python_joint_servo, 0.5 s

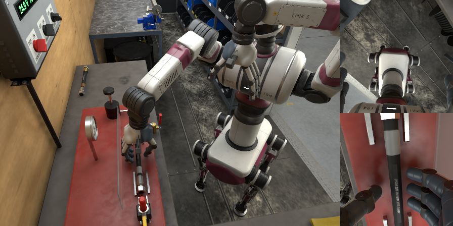R joints 148 -14 -13 64 16 -65 41, 719 -197 106, 7 -7 -100, 70 -71 10, 32, tips 0 -29 145, 23 22 147, 0 21 146, -23 21 146. L joints 170 9 66 82 -29 -93 151, 461 0 332, 0 0 -100, 0 -100 0, 126, tips 0 76 145, 23 -74 147, 0 -74 147, -23 -74 147. Torso joints 124. Camera 1071 182 751, -61 -43 -67, -57 82 0
right.servo_j([2.590, -0.248, -0.223, 1.119, 0.286, -1.140, 0.722])
right.gripper.move(0.032)
right.move_thumb(0.000, -0.029, 0.145)
right.move_index(0.023, 0.022, 0.147)
right.move_middle(0.000, 0.021, 0.146)
right.move_ring(-0.023, 0.021, 0.146)
left.servo_j([2.961, 0.158, 1.148, 1.437, -0.497, -1.627, 2.632])
left.gripper.move(0.126)
left.move_thumb(0.000, 0.076, 0.145)
left.move_index(0.023, -0.074, 0.147)
left.move_middle(0.000, -0.074, 0.147)
left.move_ring(-0.023, -0.074, 0.147)
torso.move(0.124)

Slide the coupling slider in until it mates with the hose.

right.servo_j([2.644, -0.239, -0.219, 1.066, 0.288, -1.221, 0.735])
right.gripper.move(0.028)
right.move_thumb(0.000, -0.024, 0.145)
right.move_middle(0.000, 0.023, 0.146)
right.move_ring(-0.023, 0.022, 0.146)
